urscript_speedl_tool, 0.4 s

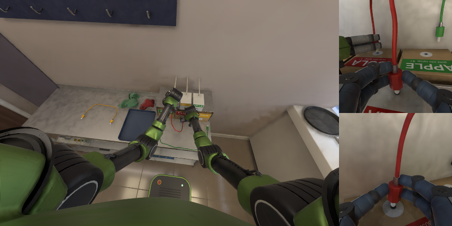R 126 899 511, -40 89 20, -91 -39 -9, 12, tips 0 -16 144, 12 12 146, -12 13 147. L 22 749 527, 24 96 13, -94 20 29, 12, tips 0 16 144, 12 -12 146, -12 -14 147. Base. Camera 949, 0 83 55, 100 0 0

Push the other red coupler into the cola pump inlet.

speedl(in_tool([-0.021, -0.005, 0.003, 0.00, 0.00, 0.00]), a=5) # right
rq_move(255) # right
set_thumb([0.000, 0.000, 0.000]) # right
set_index([0.000, 0.000, 0.000]) # right
set_middle([0.000, 0.000, 0.000]) # right
speedl(in_tool([-0.009, 0.000, 0.002, 0.00, 0.00, 0.00]), a=5) # left
rq_move(255) # left
set_thumb([0.000, 0.000, 0.000]) # left
set_index([0.000, 0.000, 0.000]) # left
set_middle([0.000, 0.000, 0.000]) # left
set_base([0.000, 0.000, 0.000])
